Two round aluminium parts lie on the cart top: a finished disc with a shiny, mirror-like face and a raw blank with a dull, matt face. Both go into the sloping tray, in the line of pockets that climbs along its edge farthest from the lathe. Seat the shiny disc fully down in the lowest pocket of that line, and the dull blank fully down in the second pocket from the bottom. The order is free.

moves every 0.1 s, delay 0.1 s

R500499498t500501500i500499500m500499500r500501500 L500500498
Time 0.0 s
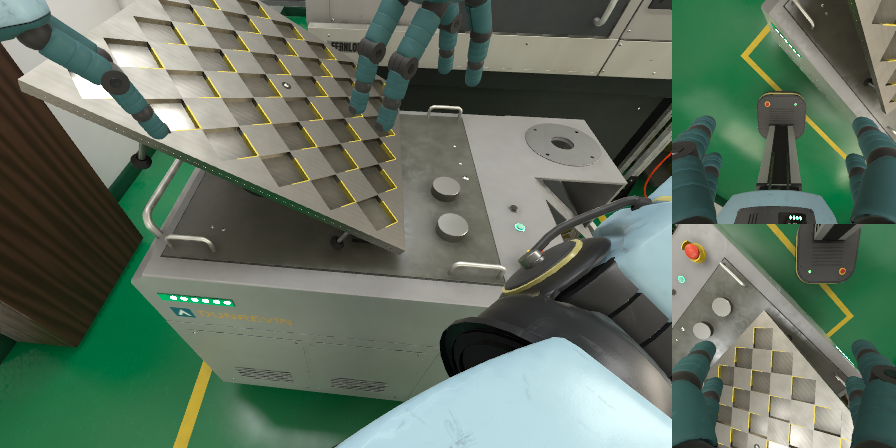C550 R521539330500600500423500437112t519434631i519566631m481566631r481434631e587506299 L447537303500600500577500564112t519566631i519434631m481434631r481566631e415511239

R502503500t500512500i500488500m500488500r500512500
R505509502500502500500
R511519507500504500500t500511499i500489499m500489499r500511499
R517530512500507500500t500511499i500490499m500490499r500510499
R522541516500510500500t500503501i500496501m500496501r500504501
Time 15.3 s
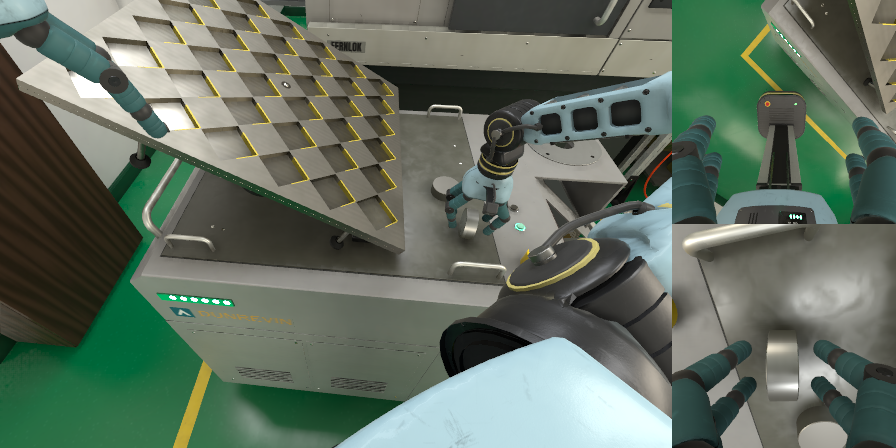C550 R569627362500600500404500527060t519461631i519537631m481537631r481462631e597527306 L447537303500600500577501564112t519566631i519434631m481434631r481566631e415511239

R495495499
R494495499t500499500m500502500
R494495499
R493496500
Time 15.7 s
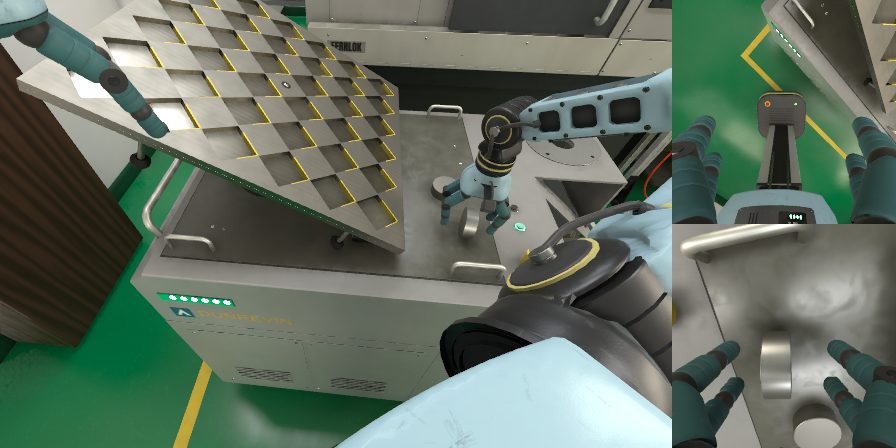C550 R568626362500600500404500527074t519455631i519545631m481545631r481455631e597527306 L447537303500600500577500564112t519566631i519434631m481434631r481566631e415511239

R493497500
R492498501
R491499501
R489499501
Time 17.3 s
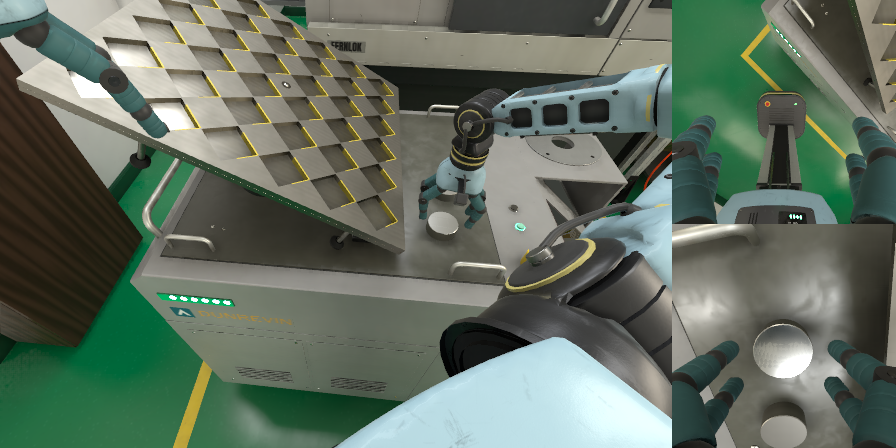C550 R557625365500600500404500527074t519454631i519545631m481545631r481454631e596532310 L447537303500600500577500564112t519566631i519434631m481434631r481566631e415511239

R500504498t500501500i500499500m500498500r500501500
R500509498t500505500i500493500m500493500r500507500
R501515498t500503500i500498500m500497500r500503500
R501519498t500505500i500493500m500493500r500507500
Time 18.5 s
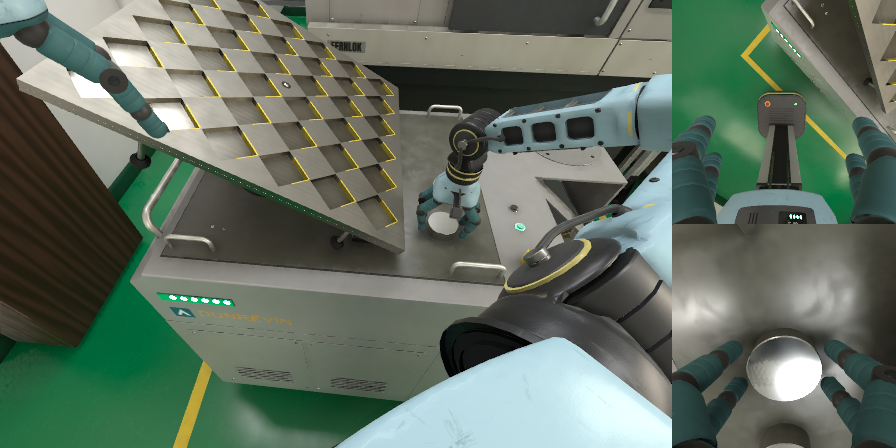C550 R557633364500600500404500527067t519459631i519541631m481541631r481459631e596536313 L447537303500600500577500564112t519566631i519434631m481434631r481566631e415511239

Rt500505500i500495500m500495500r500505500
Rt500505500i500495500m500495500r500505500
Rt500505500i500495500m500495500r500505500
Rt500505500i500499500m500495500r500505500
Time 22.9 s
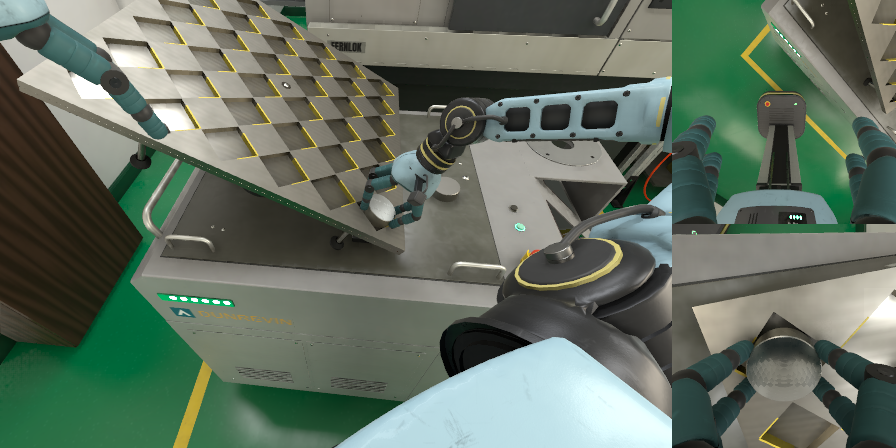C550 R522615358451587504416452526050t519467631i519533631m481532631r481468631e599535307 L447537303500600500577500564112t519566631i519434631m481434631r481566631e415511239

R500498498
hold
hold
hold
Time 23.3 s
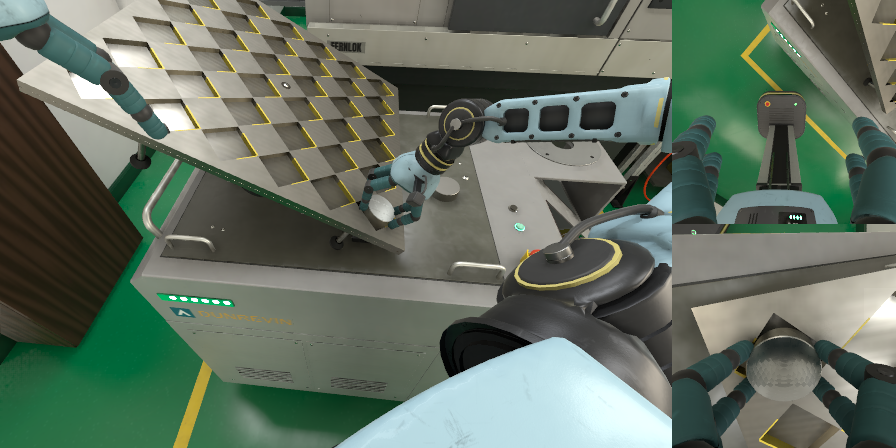C550 R522615358451587504416452526050t519467631i519533631m481532631r481468631e599535307 L447537303500600500577500564112t519566631i519434631m481434631r481566631e415511239

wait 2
Rt500506499i500490498m500491498r500509498
Rt500501500i500498500m500498500r500502500
Rt500498500i500502500m500502500r500498500
Rt500497500i500504500m500504500r500497500
Rt500493500i500508500m500508500r500492500
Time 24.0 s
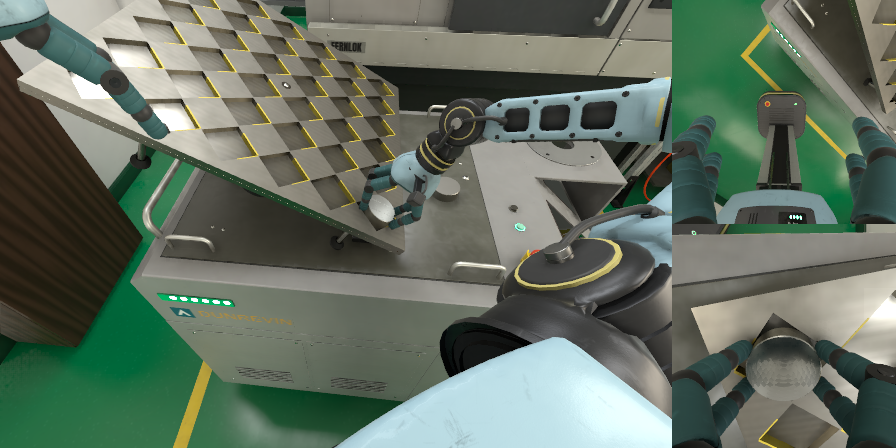C550 R522614358451587504416452526052t519466631i519534631m481533631r481466631e599535307 L447537303500600500577500564112t519566631i519434631m481434631r481566631e415511239

Rt500492500m500508500r500492500
Rt500494500i500505500r500492500
Rt499498500i500502500r500497500
R502496499t499497500i500505500m500505500r500496500
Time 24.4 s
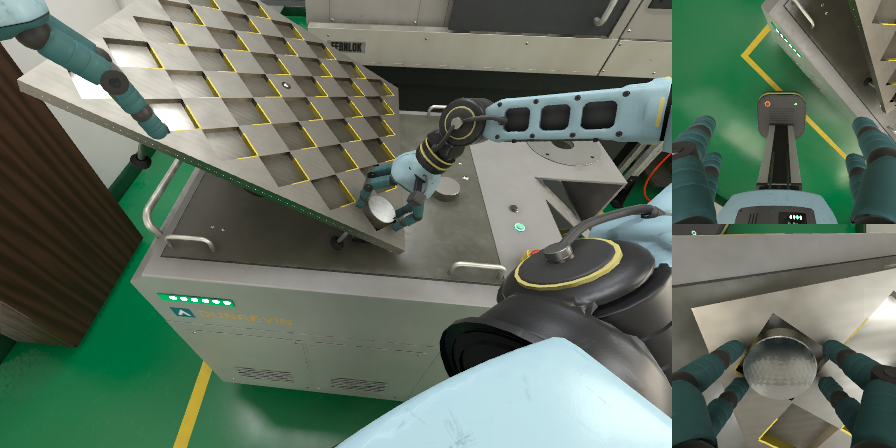C550 R522614358451587504416452526067t519458631i519541631m481540631r481458631e599535307 L447537303500600500577500564112t519566631i519434631m481434631r481566631e415511239

R506490498i500504500
R513484501500500499500
R522480506500499497500
R532482516500498493500
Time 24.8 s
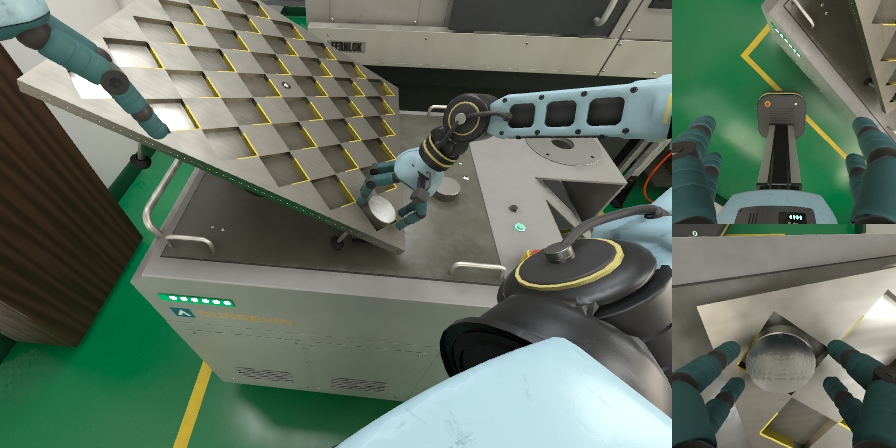C550 R523612358451587504416452526073t518455631i519545631m481545631r481455631e600533306 L447537303500600500577501564112t519566631i519434631m481434631r481566631e415511239

R541488527500498488500
R546497536499497484500
R548505542499497481500
R549510544499497479500
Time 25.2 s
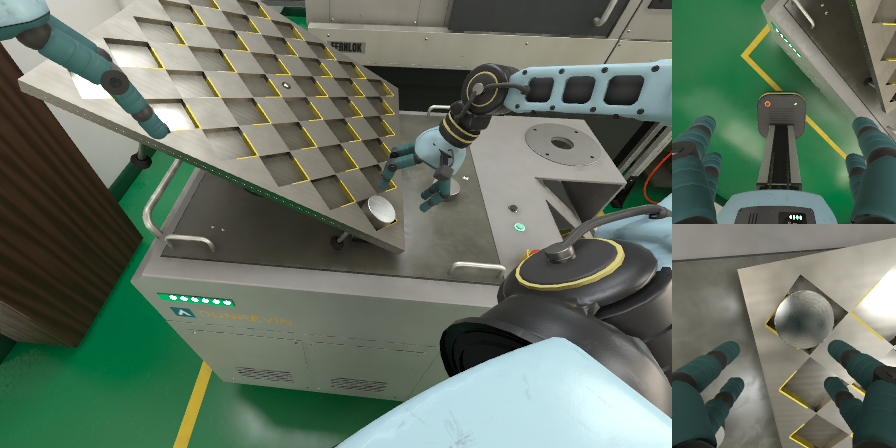C550 R535608366461592503411461524074t518455631i519545631m481545631r481455631e600532306 L447537303500600500577500564112t519566631i519434631m481434631r481566631e415511239

R549513545500497478500
R547515544500497478500
R544518541500497480500
R539521536500498483500
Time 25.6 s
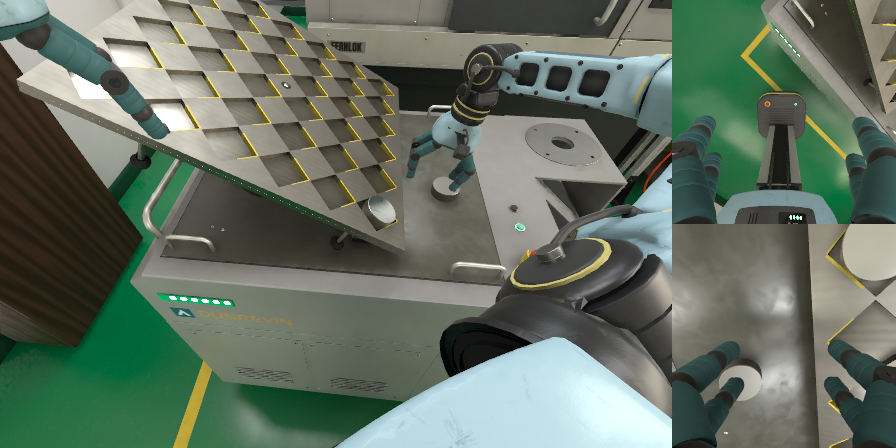C550 R551612381482598500404482520074t518455631i519545631m481545631r481455631e596540314 L447537303499600500577500564112t519566631i519434631m481434631r481566631e415511238

R532524528501499487500
R523524519501499491500
R514521511
R507515505
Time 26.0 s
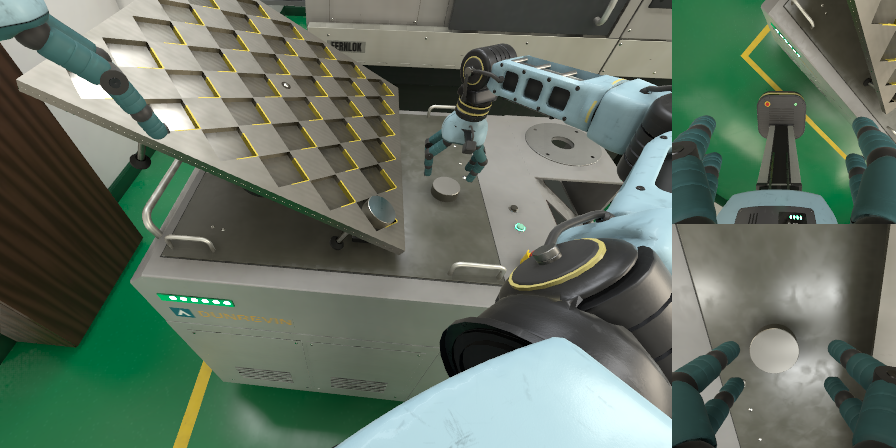C550 R563619391497600500402497518074t518455631i519545631m481545631r481455631e591552320 L447537303500600500577500564112t519566631i519434631m481434631r481566631e415511238

R503509501
hold
hold
hold
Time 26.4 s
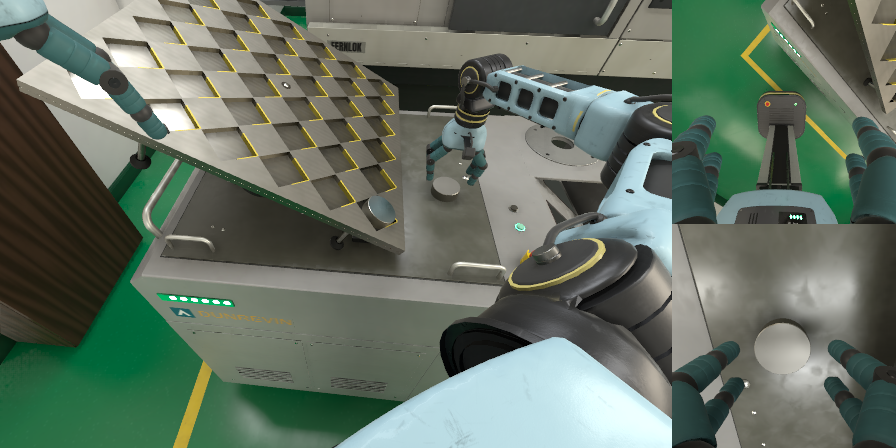C550 R565623393499600500402499517074t518455631i519545631m481545631r481455631e590555321 L447537303500600500577500564112t519566631i519434631m481434631r481566631e415511238

hold
R500504498t500501500i500499500m500498500r500502500
R500510498t500505500i500493500m500493500r500507500
R500518498t500501500i500499500m500499500r500501500
R500522498t500506500i500492500m500492500r500508500
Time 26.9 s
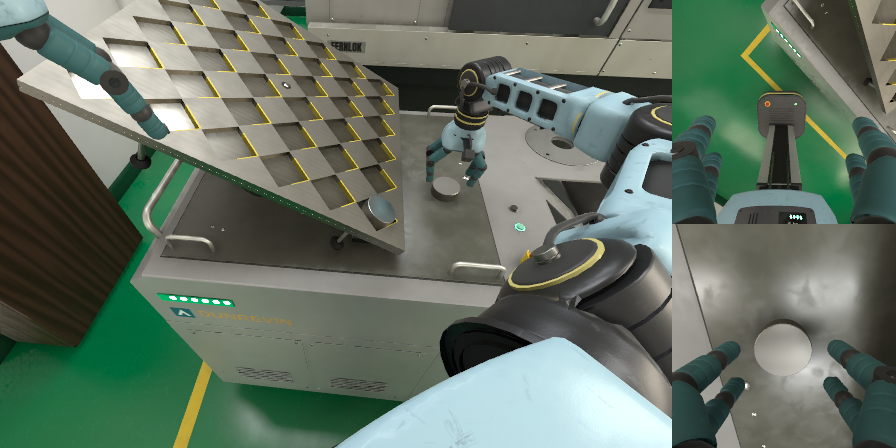C550 R565624393500600500402500517071t518456631i519544631m481543631r481457631e589555321 L447537303500600500577500564112t519566631i519434631m481434631r481566631e415511238

R500522498t501500500i500501500m500501500r500499500
R500517498t500499500
R500510498
Rt500499500
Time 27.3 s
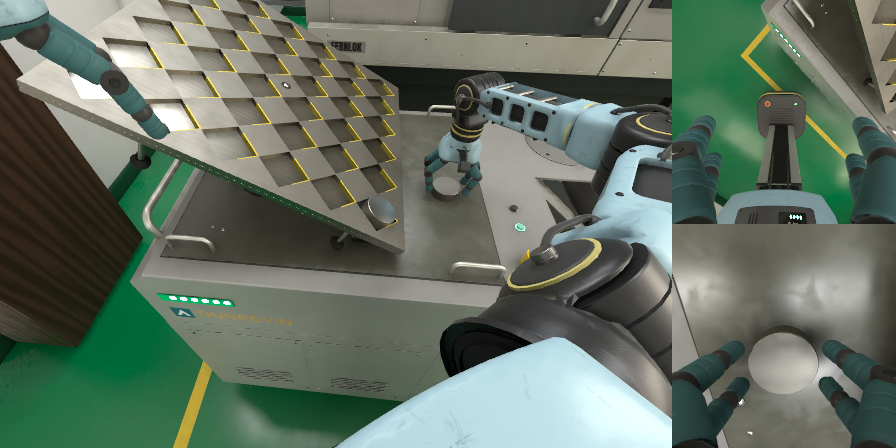C550 R565632393500600500402500517066t519459631i519541631m481541631r481459631e588558322 L447537303500600500577500564112t519566631i519434631m481434631r481566631e415511238

hold
Rt500506500i500494500m500494500r500506500
Rt500512500i500488500m500488500r500512500
R500499499t500501500i500498500m500498500r500502500
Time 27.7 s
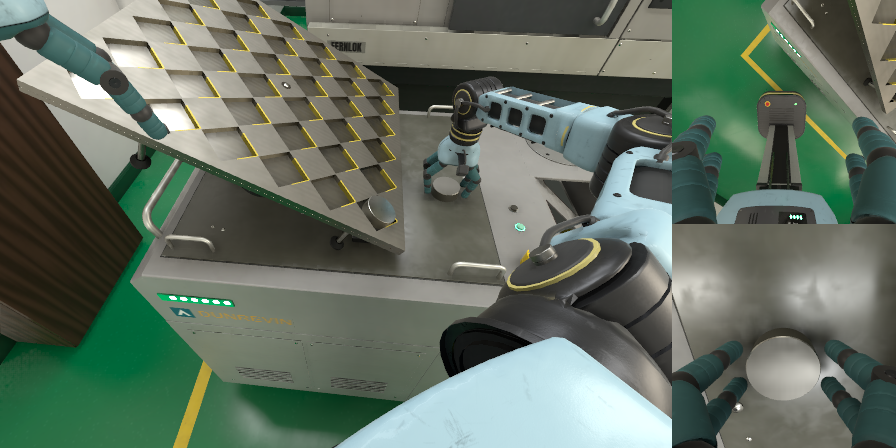C550 R565633393500600500402499517067t519459631i519542631m481541631r481458631e588558322 L447537303500600500577500564112t519566631i519434631m481434631r481566631e415511238

Rt500504500i500493500m500492500r500508500
Rt500509499i500487498m500486498r500513498
Rt500514498i500481497m500481497r500519497
hold
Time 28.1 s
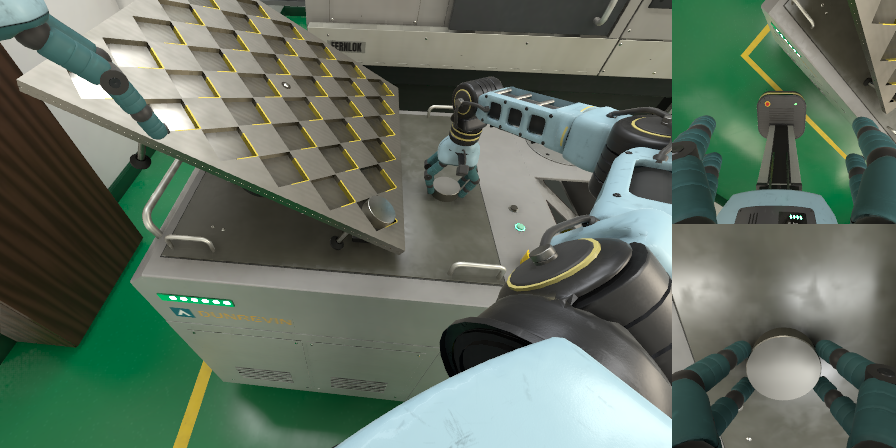C550 R565633393500600500402499517052t519466631i519534631m481533631r481467631e588558322 L447537303500600500577500564112t519566631i519434631m481434631r481566631e415511238

hold
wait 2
R500491498
R499483498
R497469497501499502500
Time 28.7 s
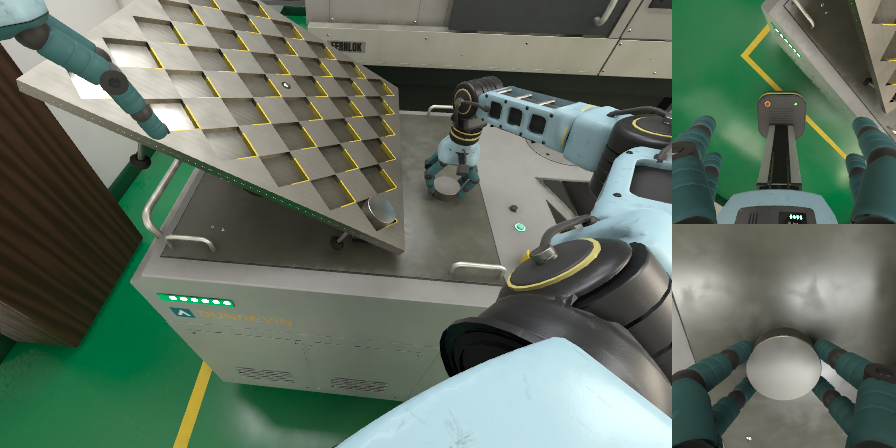C550 R565632393500600500402500517050t519467631i519533631m481532631r481468631e588558322 L447537303500600500577501564112t519566631i519434631m481434631r481566631e415511238

R493458494501498504500
R483451487502496506500
R471451480502494509500
R459456473503492511500
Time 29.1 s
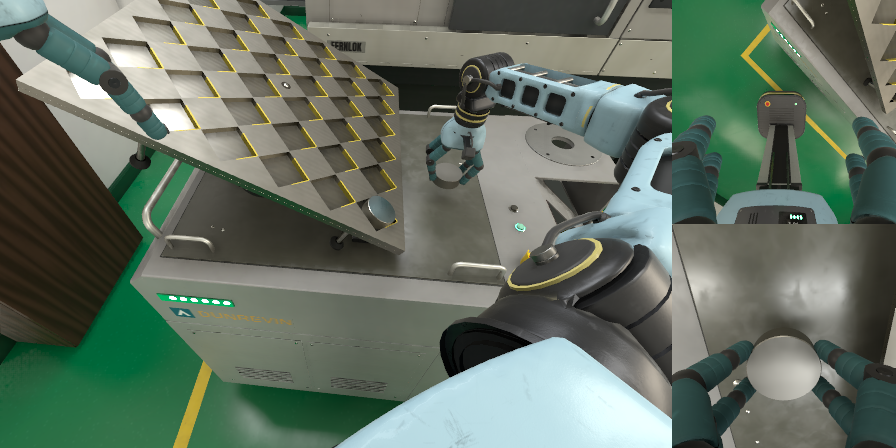C550 R562619391495600502401495515050t519467631i519533631m481532631r481468631e591552320 L447537302500600500577501564112t519566631i519434631m481434631r481566631e415511238

R451463469503491513500e512476484
R446469466503490514500e510480485
R444473465503490516500e508484487
R444475465503489516500e506486489
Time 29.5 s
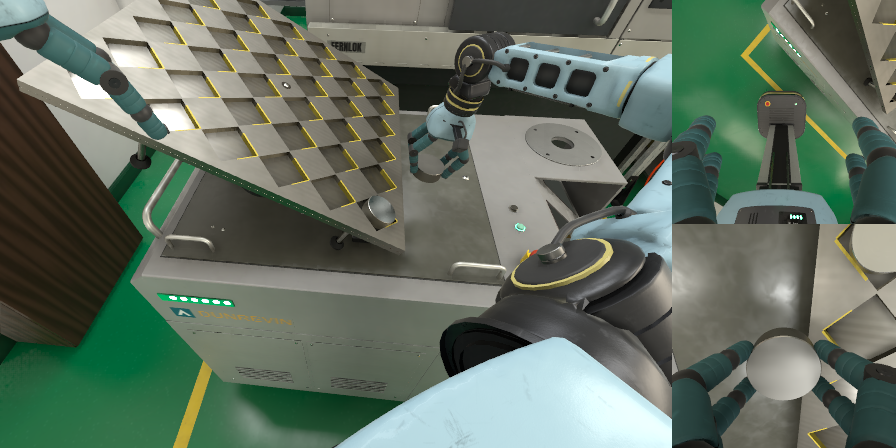C550 R546608382482598505402481504050t519467631i519533631m481532631r481468631e595542315 L447537303500600500577501564112t519566631i519434631m481434631r481566631e415511238

R443475465503489516500e505491491
R443476465503490516500e504494493
R443477465503490515500e502499497
R443480467503491514500e500503501
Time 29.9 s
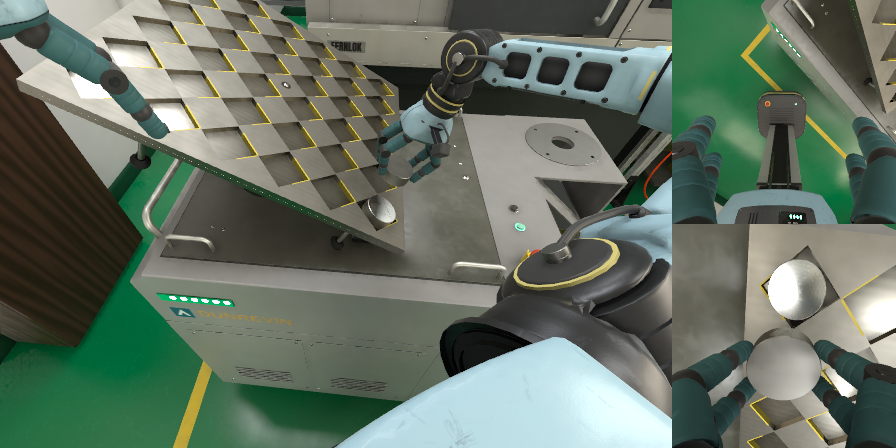C550 R527600372465593506407465492050t519467631i519533631m481532631r481468631e597538311 L447537303500600500577501564112t519566631i519434631m481434631r481566631e415511239

R445484469503492512500e498510506
R451491474502494509500
R458498479502496507500
R468504486
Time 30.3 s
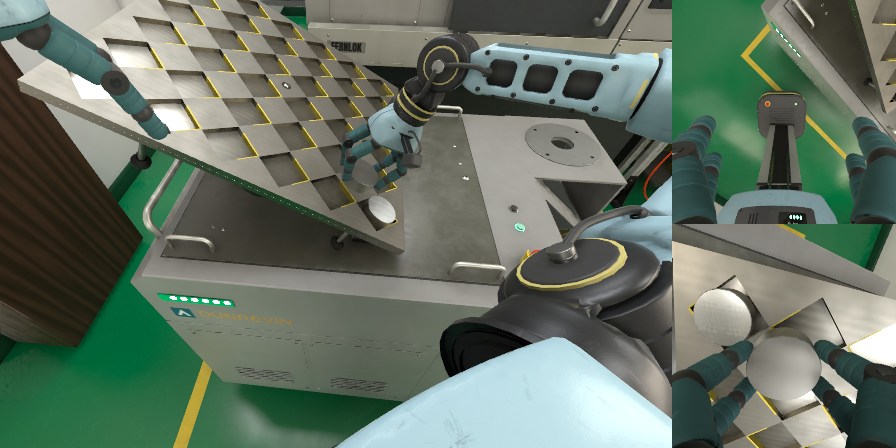C550 R510596362454588505412455484050t519467631i519533631m481532631r481468631e597540313 L447537303499600500577501564112t519566631i519434631m481434631r481566631e415511239

R478507491
R488505495
R495502497500499501500
hold
